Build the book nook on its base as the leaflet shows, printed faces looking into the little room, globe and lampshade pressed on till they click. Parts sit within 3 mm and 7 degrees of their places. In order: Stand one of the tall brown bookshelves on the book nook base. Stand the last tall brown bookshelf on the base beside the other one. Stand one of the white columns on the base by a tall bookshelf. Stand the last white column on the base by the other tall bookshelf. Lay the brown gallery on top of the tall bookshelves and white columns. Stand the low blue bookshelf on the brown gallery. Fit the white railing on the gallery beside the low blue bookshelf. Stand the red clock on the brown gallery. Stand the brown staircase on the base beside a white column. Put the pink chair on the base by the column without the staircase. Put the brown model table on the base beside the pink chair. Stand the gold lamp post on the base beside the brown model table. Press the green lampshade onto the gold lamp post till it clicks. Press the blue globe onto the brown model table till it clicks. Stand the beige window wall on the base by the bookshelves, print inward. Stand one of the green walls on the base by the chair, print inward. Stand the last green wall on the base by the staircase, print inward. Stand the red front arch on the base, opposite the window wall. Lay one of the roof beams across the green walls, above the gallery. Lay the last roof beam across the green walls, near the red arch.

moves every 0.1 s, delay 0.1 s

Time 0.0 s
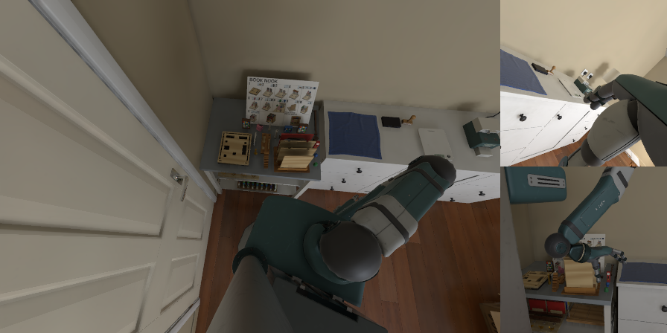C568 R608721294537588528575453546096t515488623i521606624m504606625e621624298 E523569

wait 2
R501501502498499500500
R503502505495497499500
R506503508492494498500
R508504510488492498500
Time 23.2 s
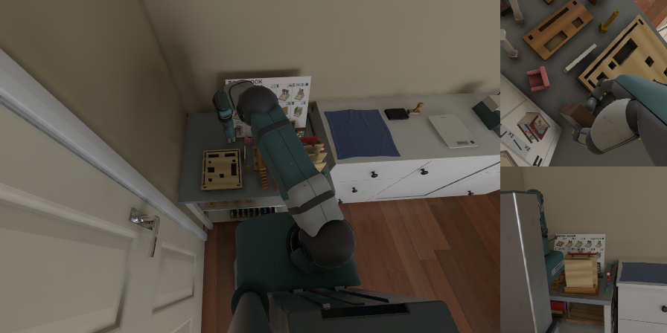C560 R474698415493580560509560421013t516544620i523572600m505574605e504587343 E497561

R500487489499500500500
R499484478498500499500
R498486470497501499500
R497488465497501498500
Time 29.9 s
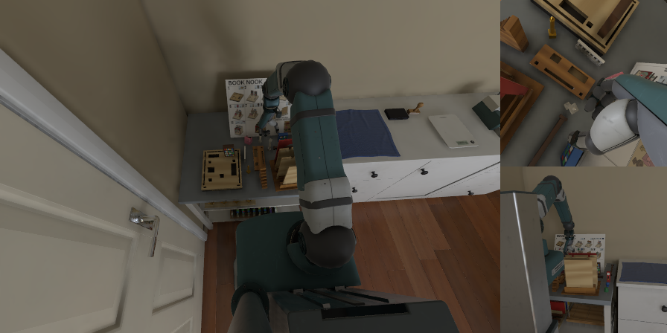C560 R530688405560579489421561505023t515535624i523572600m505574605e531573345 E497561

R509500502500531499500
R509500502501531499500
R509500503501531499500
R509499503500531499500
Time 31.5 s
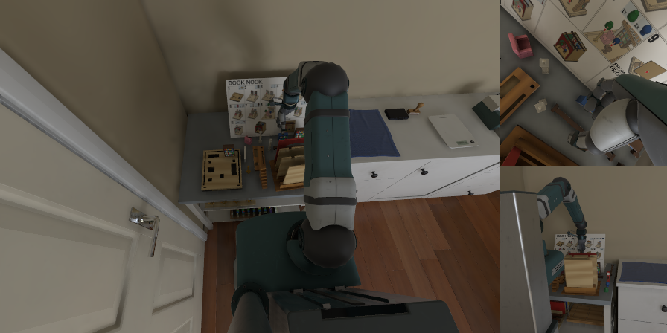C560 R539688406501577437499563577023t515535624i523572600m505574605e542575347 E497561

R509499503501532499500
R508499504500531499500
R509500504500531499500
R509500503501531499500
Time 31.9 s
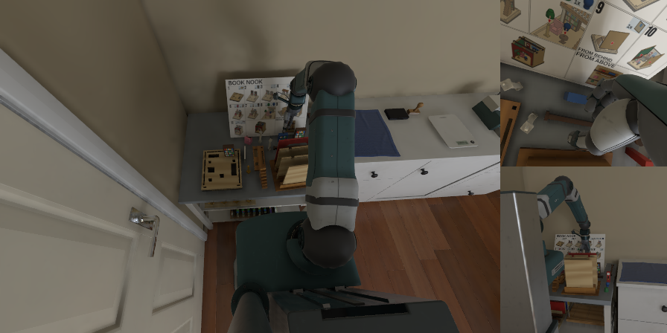C560 R542688408473578444536563569023t515535624i523572600m505574605e545574347 E497561

R509500503501531499500
R509500504500532499500
R509500504500531499500
R509500504500531499500
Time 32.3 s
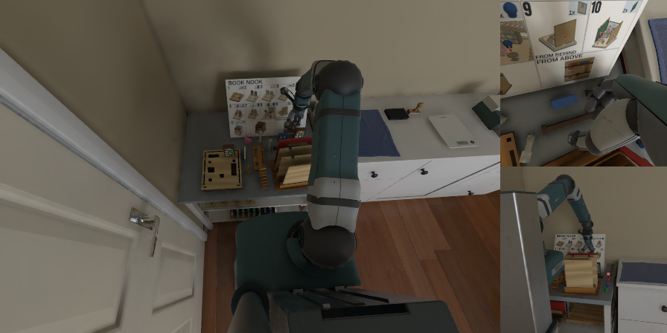C560 R545688411451579463565562545023t515535624i523572600m505574605e548573346 E497561

R509500504501531499500
R509500504501531499500
R510499503500532499500
R510500503500532499500
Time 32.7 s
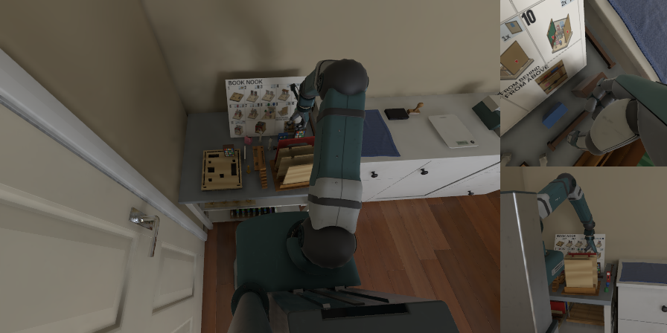C560 R549688413440580490579561510023t515535624i523572600m505574605e550572345 E497561

R510500504500531499500
R510500504500531499500
R510500504501531499500
R510500504501531499500
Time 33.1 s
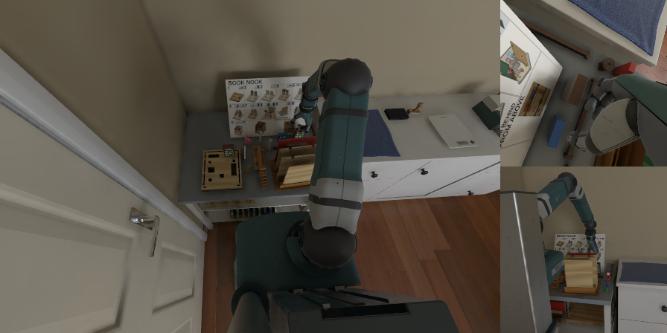C560 R553688416443580519575560472023t515535624i523572600m505574605e551571344 E497561

R510500504500531500500
R510500504500532500500
R510500503500532500500
R510500503500531500500
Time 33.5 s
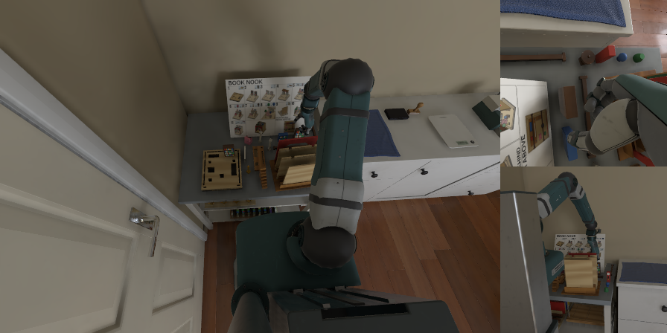C560 R558688419459580544554560441023t515535624i523572600m505574605e552571344 E497561

R511502504500531500500
R510504504500529500500
R508508503501524500500
R506510502501518500500
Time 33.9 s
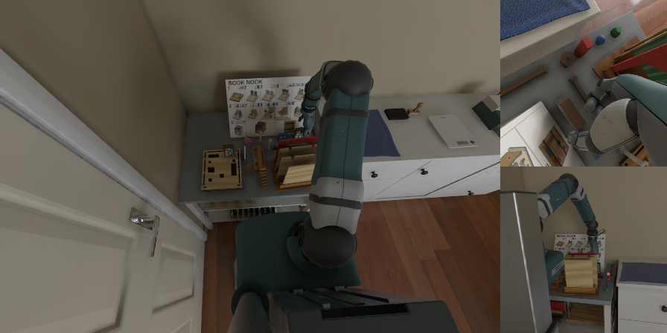C560 R564689421483580557522560423023t515535624i523572600m505574605e552573345 E497561

R503507500500509500500
R501502500
R500500500500500500500
hold
Rt500496500
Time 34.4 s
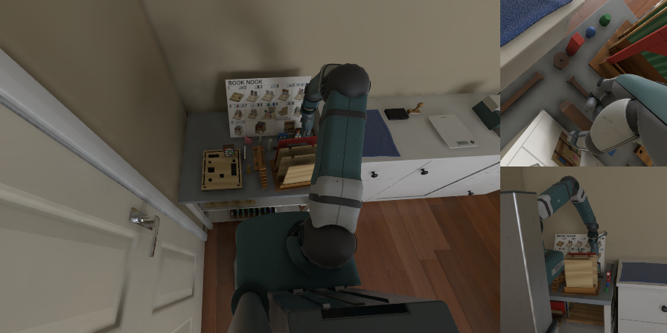C560 R566692421493580560509560421023t515535624i523572600m505574605e553575346 E497561

hold
hold
hold
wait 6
R500511499500499500500
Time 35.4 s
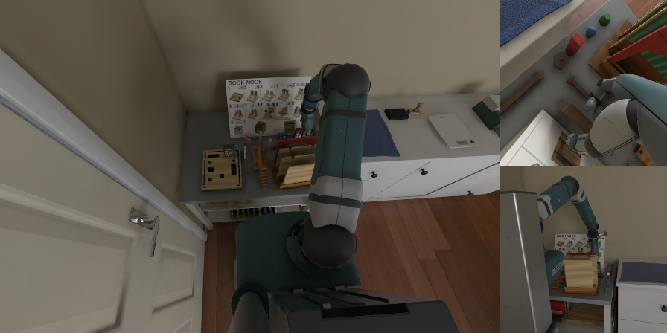C560 R566692421493580560509560421026t515532624i523572600m505574605e553575346 E497561

R499522499500497500500
R499523500
R500517501
R500510501
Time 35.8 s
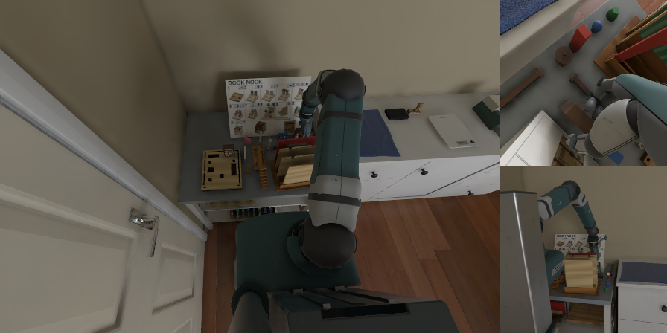C560 R565700421491580559511560421026t515532624i523572600m505574605e553580348 E497561

R500506502
hold
R500501501
R500500500
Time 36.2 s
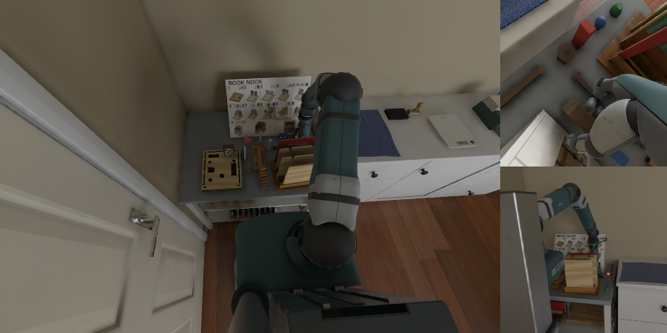C560 R566702422491580560511560421026t515532624i523572600m505574605e553583349 E497561

hold
Rt500505500
Rt501511497
Rt501511496
Rt502511496
Rt502511496
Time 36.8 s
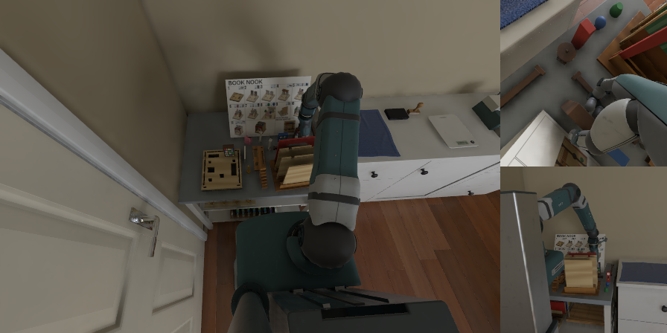C560 R566702422491580560511560421018t516540622i523572600m505574605e553583349 E497561

Rt502510495
Rt502510495
Rm500499500
Rt502508496i500498500
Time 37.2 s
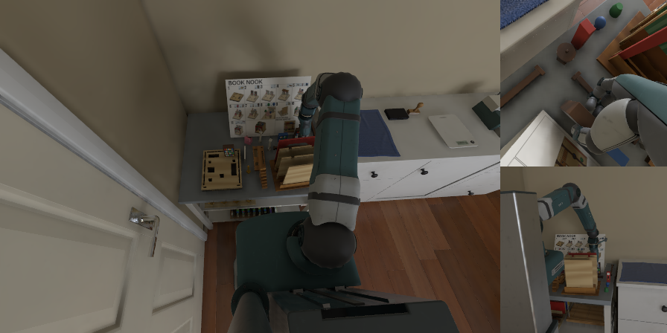C560 R566702422491580559511560421014t516545620i523573600m505575605e553583349 E497561

Rt503508497m500498500
hold
hold
R500496500
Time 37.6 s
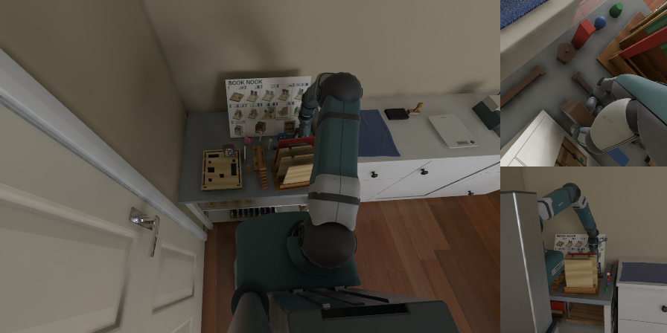C560 R566702422491580559511560421014t517545620i523573600m505575605e553583349 E497561

R500492500
R500489500
R500488500
R500492500
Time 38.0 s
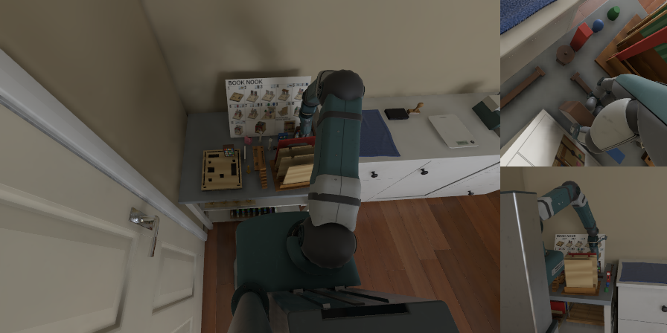C560 R565699422491580560511560421014t518545620i523573600m505575605e553580348 E497561

hold
hold
R500489500
R500476500500499500500
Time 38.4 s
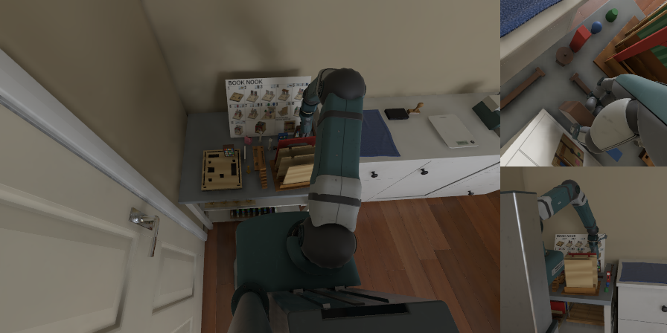C560 R565697422491580559511560421014t518545620i523573600m505575605e553579348 E497561

R498462499500496500500
R495453498500492500500
R489452496500483500500
R484456496499475500500
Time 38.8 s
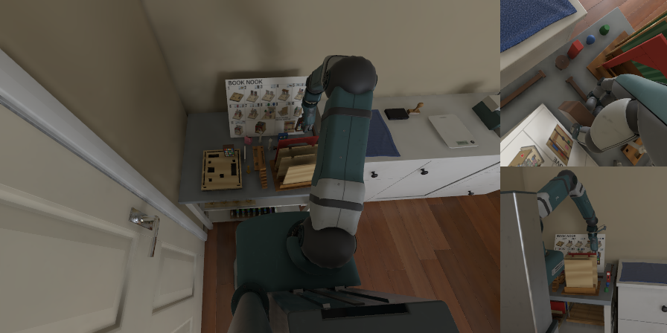C560 R564680421486580559519561423014t518545620i523573600m505575605e552569343 E497561

R481471495499471500500
R479486495499469500500
R479495495499468500500
R480498494500468500500
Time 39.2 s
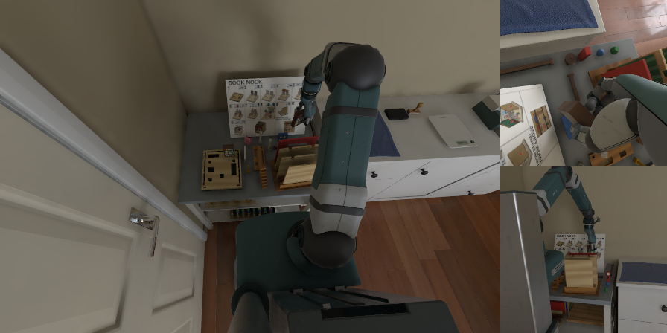C560 R554669419462580546551560438014t518545620i523573600m505575605e549560337 E497561

R480500494500469500500
R479500495500469500500
R480500495500469500500
R480500495500469500500
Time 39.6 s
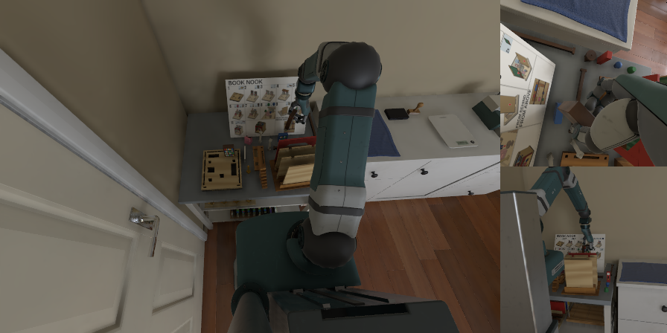C560 R544669415445580523573560468014t518545620i523573600m505575605e546559336 E497561

R480499495499469501500
R480500495499468501500
R480500495500468501500
R480499495500469501500
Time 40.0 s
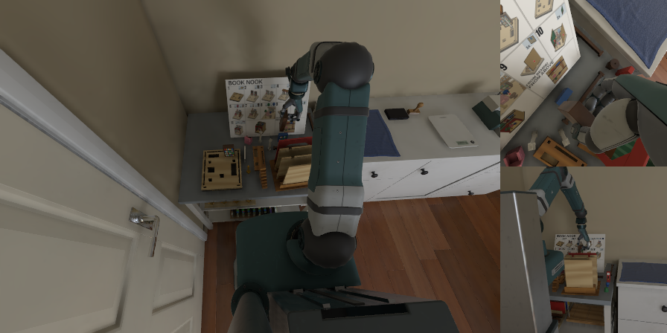C560 R535669412440580494580560506014t518545620i523573600m505575605e543559337 E497561

R481499495500469501500
R480500495500469501500
R480500495500469501500
R480500495500468501500
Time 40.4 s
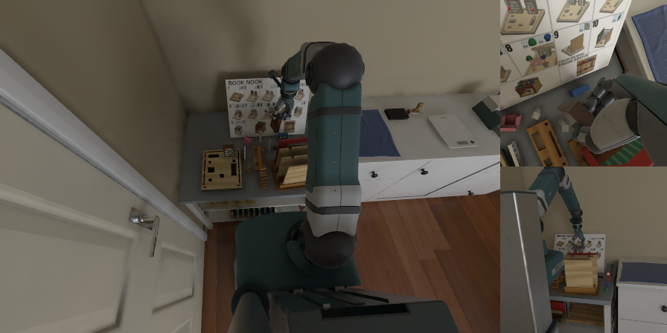C560 R527669409449579467568561541014t518545620i523573600m505575605e539560337 E497561

R481500495500468501500
R480500496500469501500
R480500496500469501500
R480500495499469501500
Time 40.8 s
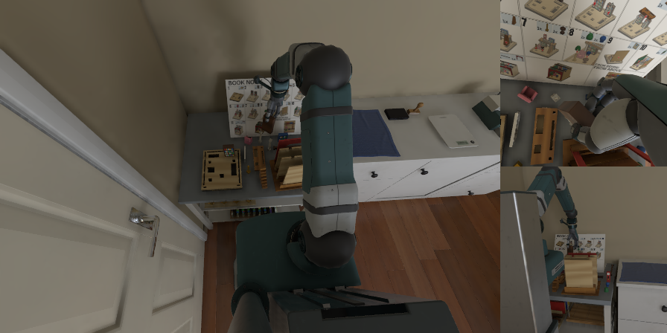C560 R519669406470579447540561568014t518545620i523573600m505575605e535561338 E497561

R481499495499469501500
R481499495500469501500
R480500495500469501500
R481500496500471501500
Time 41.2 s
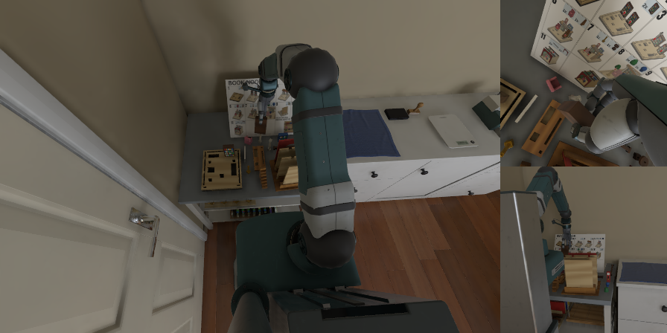C560 R511669403498578438504562578014t518545620i523573600m505575605e529563339 E497561

R489500497500482501500
hold
hold
hold
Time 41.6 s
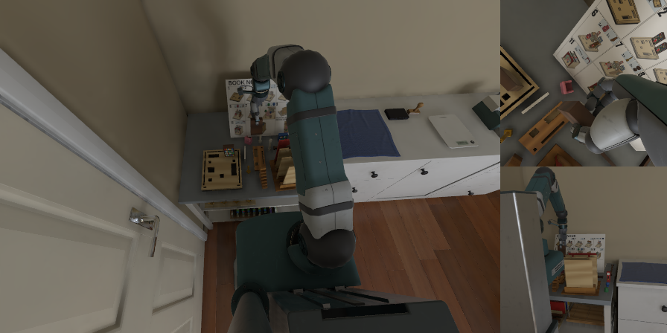C560 R508669402511578439486562577014t518545620i523573600m505575605e526563339 E497561

R491500498499487500500
R483499496499473501500
R479500495500469501500
R480500494500469501500
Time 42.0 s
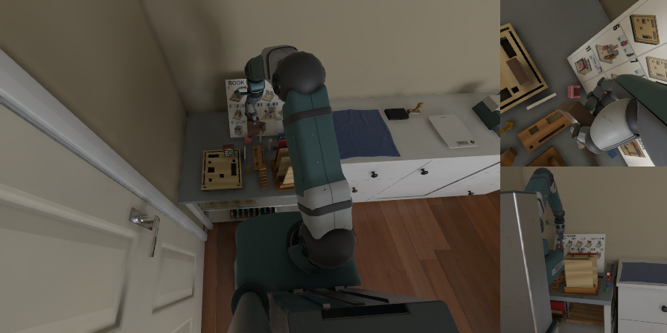C560 R503668401526578443466562571014t518545620i523573600m505575605e524564338 E497561

R481500495499469501500
R481500495499469501500
R480500495500469501500
R480499494500469501500
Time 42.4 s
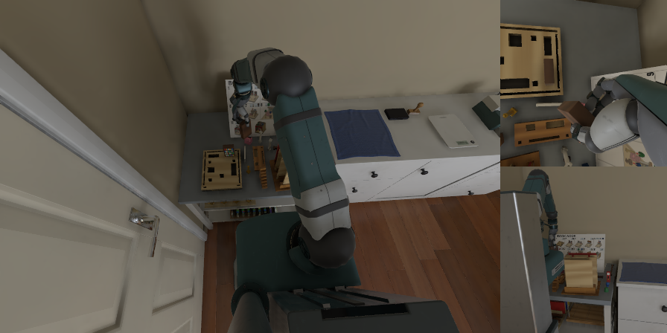C560 R496669399549578461437562547014t518545620i523573600m505575605e518565337 E497561

R481499494499469501500
R481500494499469501500
R480500494499469501500
R480500494499469501500
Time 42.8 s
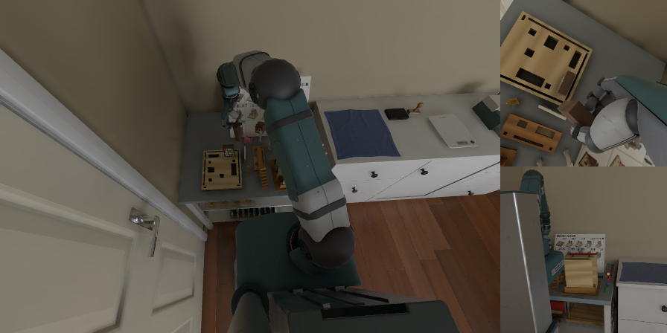C560 R487669398560579487422562512014t518545620i523573600m505575605e512566335 E497561

R481500494499469501500
R481500494499469501500
R481499494499469501500
R480499494499469501500
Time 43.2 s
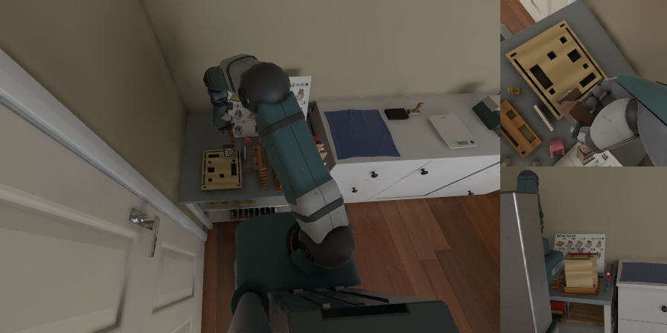C560 R478669396559579515425561474014t518545620i523573600m505575605e507566333 E497561

R481500494499469501500
R481500494499469501500
R480499493499468501500
R480499493499468501500
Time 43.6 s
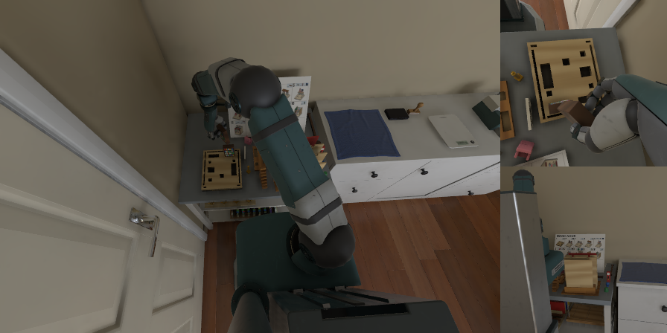C560 R469669395544580540445559441014t518545620i523573600m505575605e502565330 E497561

R481500494499469501500
R481502494499469501500
R480506494499469501500
R481513494499469501500
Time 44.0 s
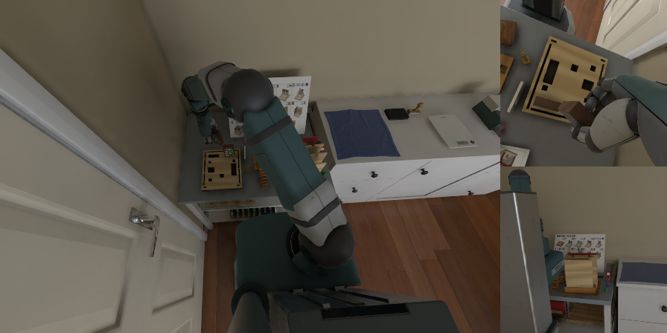C560 R459669392520582554479558421014t518545620i523573600m505575605e498565327 E497561

R483526495499472501500
R486539496499477501500
R490540497500485501500
R495534498500493501500
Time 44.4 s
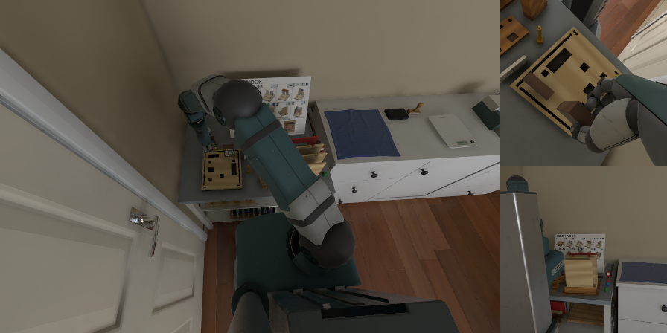C560 R452683390497583556509556418014t518545620i523573600m505575605e494571328 E497561

R499525499
R501519500
R500510500
hold
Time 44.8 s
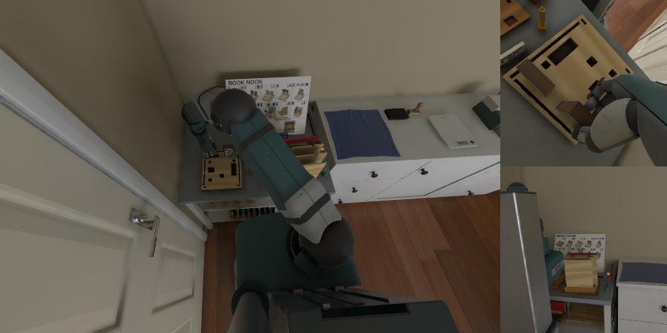C560 R451693390495582556512557418014t518545620i523573600m505575605e491578330 E497561

hold
R501500500500499500500
hold
R501500500500500500500
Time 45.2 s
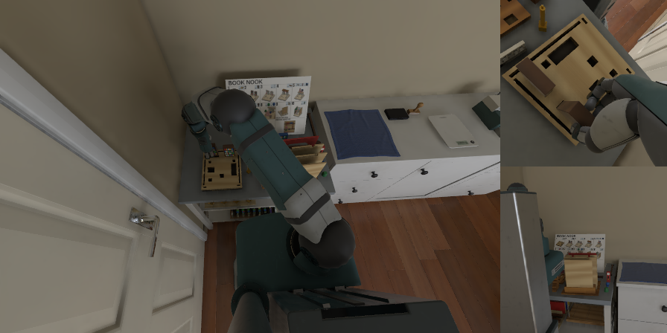C560 R451693390495582556513557419014t518545620i523573600m505575605e491579330 E497561

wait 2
R500501499500501500500
R500503499
R501504499
R501503500
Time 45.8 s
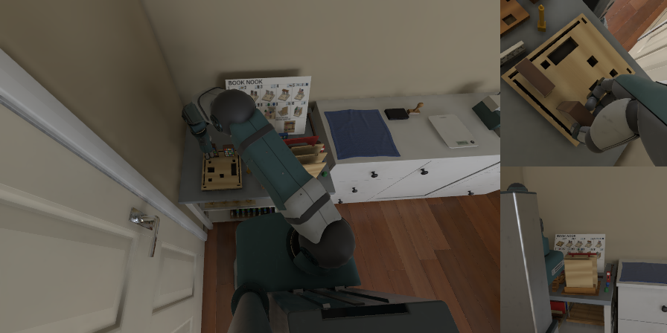C560 R451694390495582557512557418014t518545620i523573600m505575605e491579330 E497561

R500502500
R500502500
R500502500
R499502500
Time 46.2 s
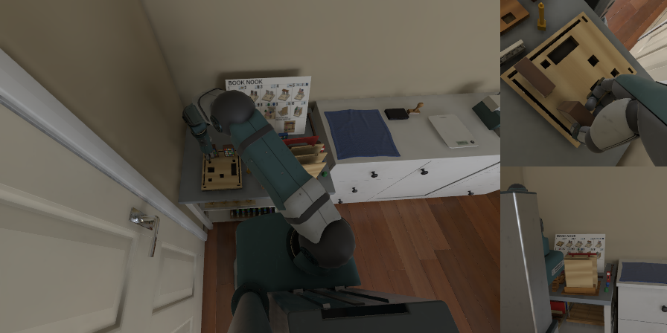C560 R451695390495582557512557418013t518545620i523573600m505575605e490580331 E497561

R499503500
R500504499
R501503500
hold
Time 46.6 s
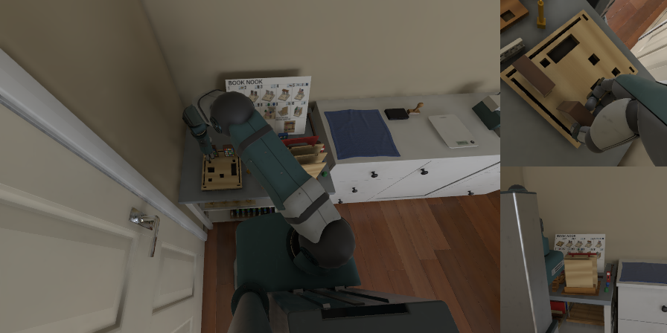C560 R451697390495582557512557418013t518545620i523573600m505575605e490581331 E497561

R500500500
hold
hold
R501502500
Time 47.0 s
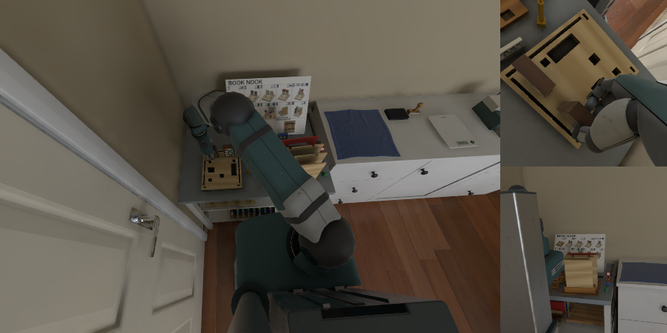C560 R451697390495582557512557418013t518545620i523573600m505575605e490581331 E497561

R501503501500501500500
R501503502
R502503502
hold
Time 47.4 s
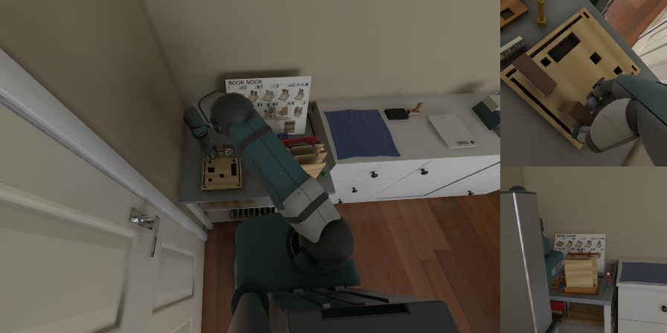C560 R451698390496582557511557418013t519545620i523573600m505575605e490582331 E497561

hold
hold
Rt496489504i500499500m500499500
Ri500499500m500499500
Rt496489503i500501500m500501500
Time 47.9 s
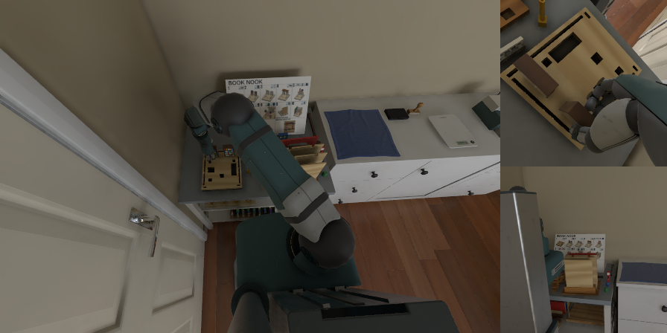C560 R451699390496582557511557418016t517542622i523572600m505574605e490582332 E497561

Rt499491502i500501500m500501500
R500500500t499493501
Rt500496500
Rt500500499
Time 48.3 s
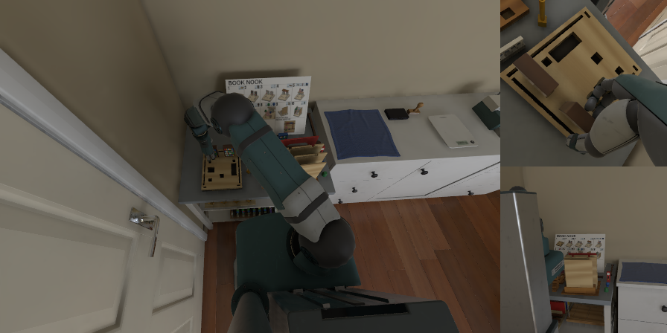C560 R451699391496582557511557418028t515530625i523573600m505575605e490583332 E497561

Rt500502500
hold
Rt500502500
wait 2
R500500498
R500498496
R500491497
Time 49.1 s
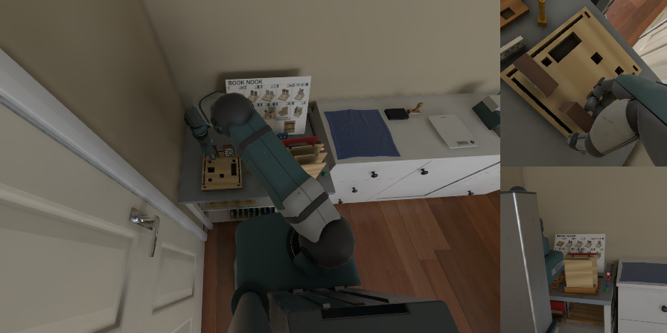C560 R451699390496582557511557418026t515533624i523573600m505575605e490582332 E497561

R502484500
R512476505500501500500
R524471511500503500500
R539478517500505501500
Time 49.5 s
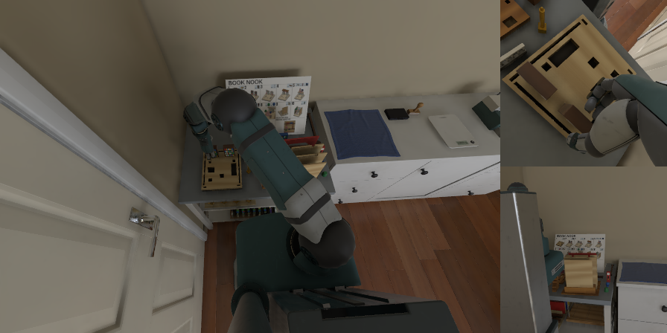C560 R453692390496582557511557418026t515533624i523573600m505575605e492577330 E497561

R552489523501507501500
R558496525501508501500
R558498525501508501500
R557499525501508501500
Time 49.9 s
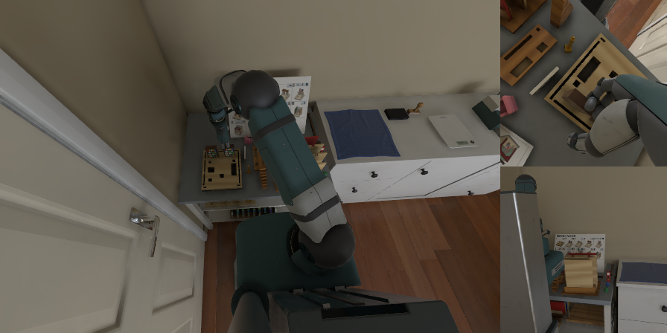C560 R474686399500581558502558419026t515533624i523573600m505575605e504570334 E497561

R558501525501509500500
R558502525501509501500
R554503523501508501500
R543507518501506500500
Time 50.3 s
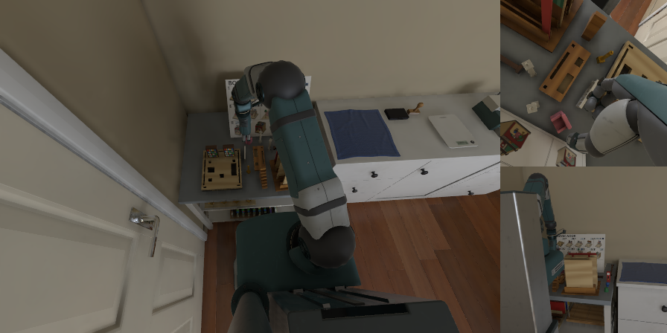C560 R500686411507581559491559420026t515533624i523573600m505575605e517569340 E497561

R530510513501504500500
R515507507
hold
R500500500
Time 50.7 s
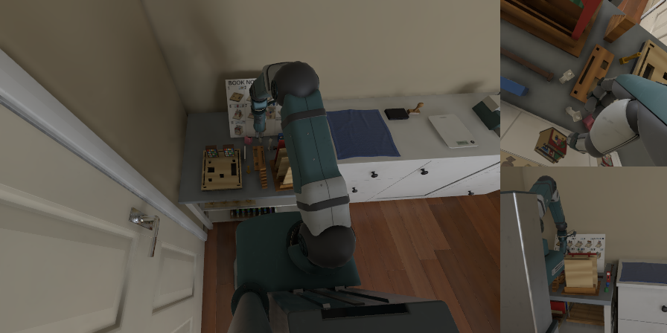C560 R514689417510580559486560421026t515533624i523573600m505575605e524572344 E497561

hold
R500502500
R500511501500499500500
R499522502500498500500
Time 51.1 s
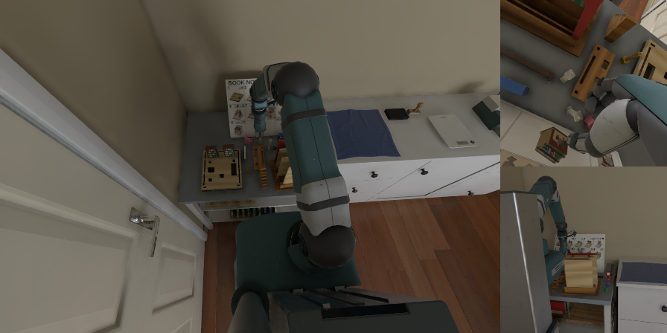C560 R514690417510580559486560421026t515533624i523573600m505575605e524573344 E497561

R499527502
R500526501
R501520501
R501513503
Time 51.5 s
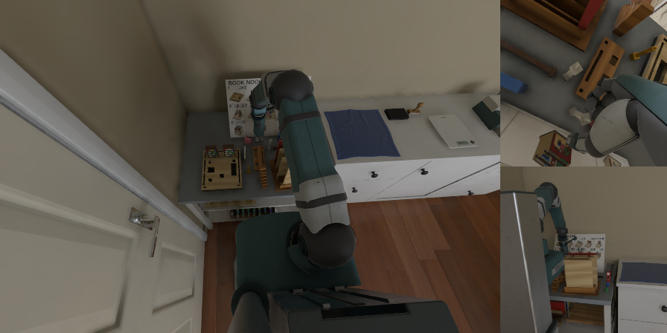C560 R514700417510580559488560421026t515533624i523573600m505575605e523580347 E497561

R501507504
R501503505
R501501503
hold
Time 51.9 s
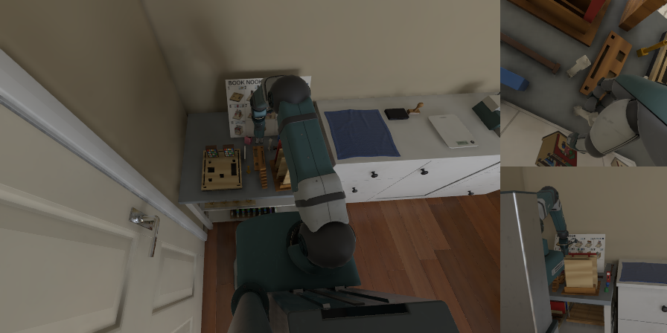C560 R514704419509580559488560421026t515533624i523573600m505575605e523584349 E497561

hold
R500499500500501500500t500505500
Rt501511497
R500500500t502511496
